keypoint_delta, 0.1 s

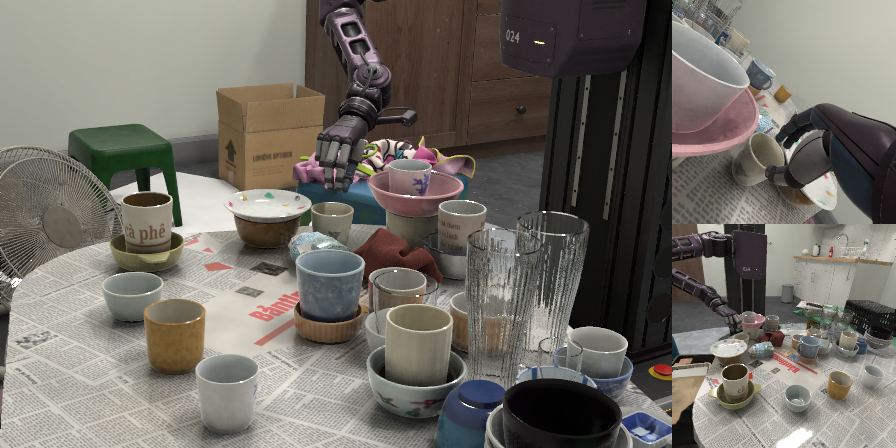R 22 474 1512, -15 93 -34, -37 -37 -85, 30, tips 12 18 104, 20 60 105, 5 61 105, -9 34 55, -18 33 50. Camera 569, 1 34 94, 100 -3 0

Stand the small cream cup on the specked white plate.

R500516499501502504498499497t500500500m499500500r500500500l500500500
